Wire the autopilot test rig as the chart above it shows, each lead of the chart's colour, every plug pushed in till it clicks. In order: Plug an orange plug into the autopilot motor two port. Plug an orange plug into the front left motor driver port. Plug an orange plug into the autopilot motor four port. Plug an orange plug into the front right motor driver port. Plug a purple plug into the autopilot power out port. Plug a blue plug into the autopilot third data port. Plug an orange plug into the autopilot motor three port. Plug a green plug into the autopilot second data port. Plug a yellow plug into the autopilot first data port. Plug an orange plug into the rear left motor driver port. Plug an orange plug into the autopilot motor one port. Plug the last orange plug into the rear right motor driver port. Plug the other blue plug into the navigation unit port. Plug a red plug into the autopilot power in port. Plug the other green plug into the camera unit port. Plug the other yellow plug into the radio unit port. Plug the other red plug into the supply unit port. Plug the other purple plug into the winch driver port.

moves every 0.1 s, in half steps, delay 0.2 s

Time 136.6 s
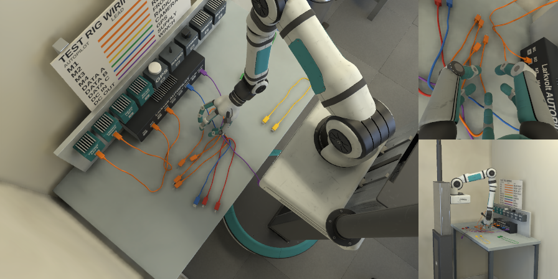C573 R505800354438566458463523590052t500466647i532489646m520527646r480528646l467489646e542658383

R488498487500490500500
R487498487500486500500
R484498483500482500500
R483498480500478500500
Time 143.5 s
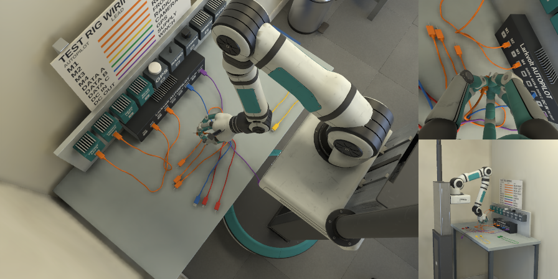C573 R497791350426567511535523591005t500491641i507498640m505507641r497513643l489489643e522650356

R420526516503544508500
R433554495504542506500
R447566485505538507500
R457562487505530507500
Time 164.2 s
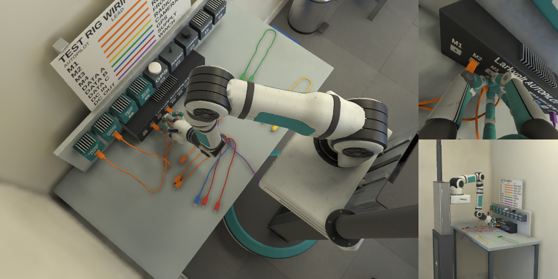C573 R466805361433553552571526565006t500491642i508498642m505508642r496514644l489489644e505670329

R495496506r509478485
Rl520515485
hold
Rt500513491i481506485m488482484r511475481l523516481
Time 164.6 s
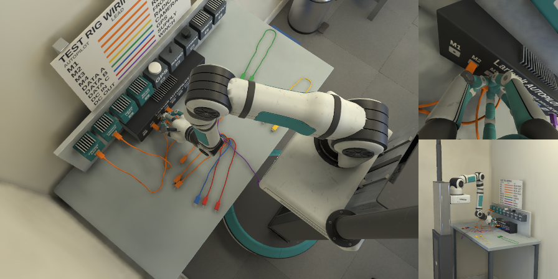C573 R465805362433553552571526565006t500491642i508498642m505508642r496514644l489489644e506670330

R487496512496500498500t500516489i478507481m486479481r514472477l527518477
R480494517494500495500i477507480m485479480r514472476
R480494517496500496500t500516488i477507481
R479496516497502496500l527518476
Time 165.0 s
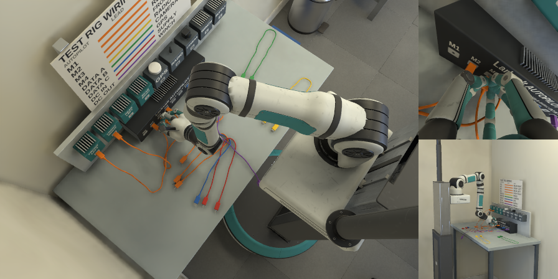C573 R464805362435557550572526564005t500491642i507498641m505508642r496514644l489489644e506668331

R481496515
hold
R487498512501500503500
hold
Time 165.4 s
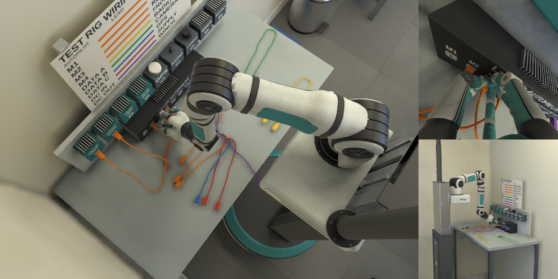C573 R463805363436559550573525564005t500491642i507498641m505508642r496514644l489489644e507666332

R490498511t500512492i482505487m489483486r511478484l522513484
R497498505t500504497i494502496m496494496r504492495l508505495
R504498500t500499500i500500499m500501500r500500501l500500501
R505498498i500500499m500501500r499500500l499500500
R508500497t500500499i500501499r500500499
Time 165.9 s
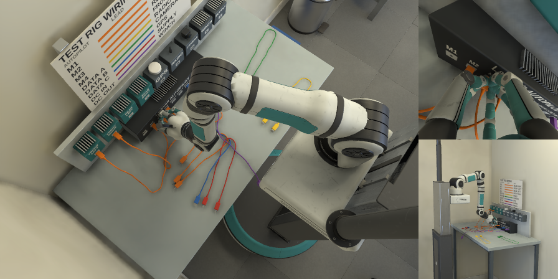C573 R463804363436558550573525564008t500489643i509497642m505508642r496515645l488488645e507666331

R512500495t500499500i501500500m501502500r499500499l499501499
R515498492t500493501i507498502m505506502r495502500l494502500
R517496488t500488503i513496503m508510503r492505501l488501501
R521494486t500494502i506498503m504505503r496500501l493503501
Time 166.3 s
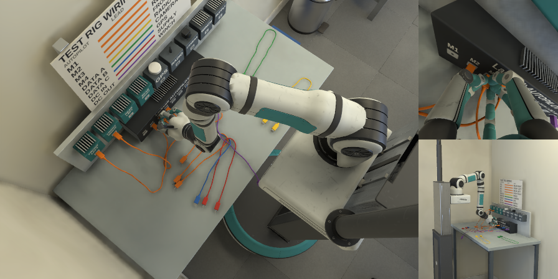C573 R465805362436558550573525564014t500487643i511496643m507511643r493517645l485487645e506666331

R524492483t500494502i507498502m504505502r496502501l494503501
R530490481t500494501i507498502m504506501r495503501l495502501
R537482480503496499500t500490501i510497501m506508501r494506500l493500501
R543474486503492499500t500498501i503499501m502502501r498501500l500501501
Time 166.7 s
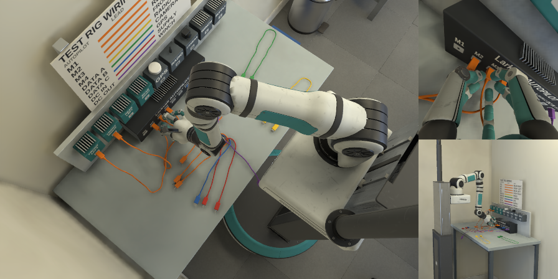C573 R470803358436558550573525564029t500477646i521493646m513518646r487519646l476491646e506665328

R548466506505482498500t500497500i503499500m502503500r498502500l498500500
R551464528506472496500t500496500i504498500m503504500r497504500l497499500
R546466541504468500500t500493500i506498500m504505500r496506500l494498500
R540468545501466503500
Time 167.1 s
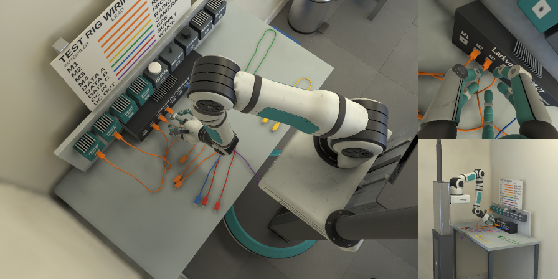C573 R479797359431558543564521574041t500471646i527492646m516523646r484523646l473491647e509660335

R536470540496466507500
R535472538493468510500m501501500r499501500
R535474538488470510500
R535476538484472510500
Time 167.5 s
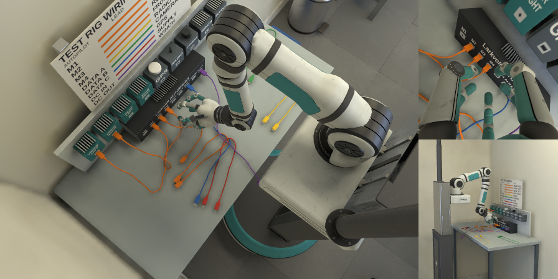C573 R487791367420555524543525587051t500466647i532490647m520527647r480528646l468489647e523656362

R542482541482474509500
R548486547484474505500
R558492554487474503500
R565498562491474500500
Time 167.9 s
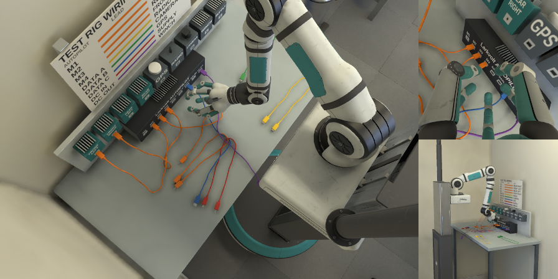C573 R495786375415552501524537590052t500466647i532490647m520527647r480528646l468489647e544652382

R575504569498472499500
R581510574506468501500
R586514574513462504500
R588516571517458506500
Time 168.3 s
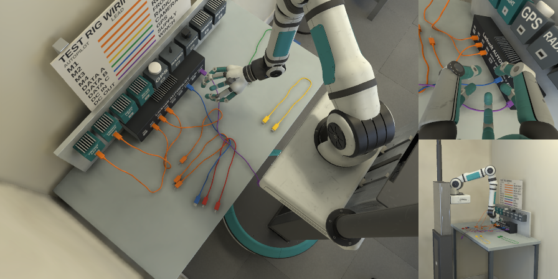C573 R511787389416551482504539592052t500466647i532490647m520527647r480528646l468489647e566653393

R584516560519454507500
R580516551519450507500
R576518545517448502500
R573518541513448496500
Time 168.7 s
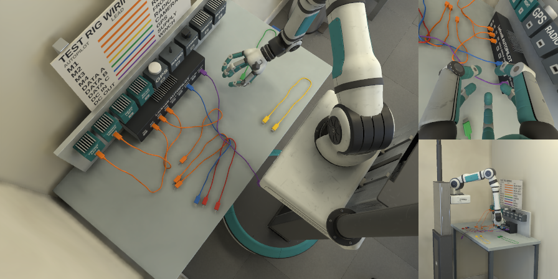C573 R530791402423550461470525592052t500466647i532490647m520527647r480528646l468489647e582661399

R570518539512450490500
R565518539511454487500
R556518535510462485500
R546516530508470484500
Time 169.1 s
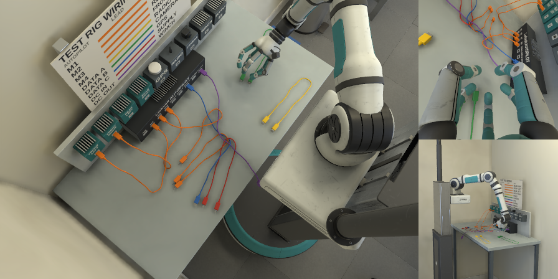C573 R547795410444558441439520577052t500466647i532490647m520527647r480528646l468489647e585668401

R529516519504478487500
R514516507504486491500
R504510500503492495500
R501502498
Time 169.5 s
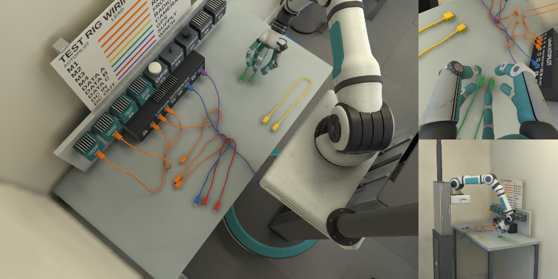C573 R555799415461565435429523566052t500466647i532490647m520527647r480528646l468489647e584672402

hold
R499498497
hold
hold
R497498496
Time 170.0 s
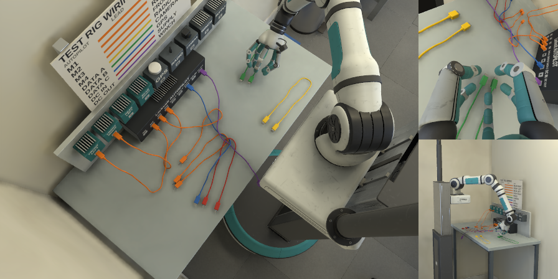C573 R555800415462565435428524565052t500466647i532490647m520527647r480528646l468489647e584673402

hold
R498498495
hold
hold
hold
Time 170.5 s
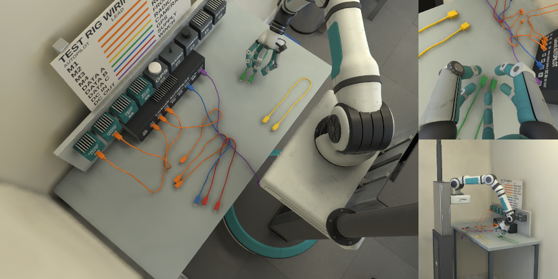C573 R554800414462565435428524565052t500466647i532490647m520527647r480528646l468489647e583672402

R495506493
R487516487500498500500
R481524484
R482528482502498501500
